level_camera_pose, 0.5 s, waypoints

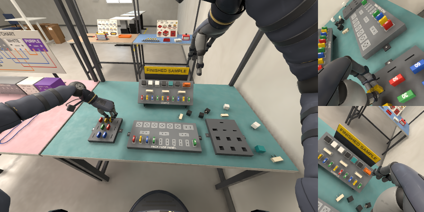R 124 155 362, 0 100 0, 0 0 100, 96, tips 15 -12 123, 21 106 124, 4 106 125, -13 107 122, -28 104 102. L -288 498 396, 0 100 1, -100 0 6, 5, tips 15 -37 124, 24 -57 125, 7 -57 125, -9 -40 60, -21 -40 55. Base. Head 0 45. Camera 554, 0 71 71, 100 0 0
R531539341500600500500500600096t500500500i500500500m500500500r500500500l500500500 L428624349500600501400500506005t500500500i500500500m500500500r500500500l500500500 B500500500 E500500

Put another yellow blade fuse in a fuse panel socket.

L428618349500600500400500506000t501489496i499505498m499507497r499499497l500499497
